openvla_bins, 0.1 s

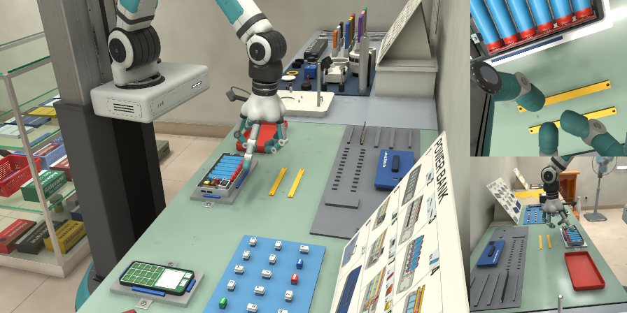R 65 -16 1156, -2 89 46, 100 3 -2, 21, tips 0 -19 133, 111 -36 131, 11 15 133, -11 15 133, -112 -37 129. Base. Camera 1343, -7 -90 -44

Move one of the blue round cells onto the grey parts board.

128 128 128 128 128 128 49 128 122 133 125 129 131 132 133 133 124 133 133 130 129 130 128 128 128
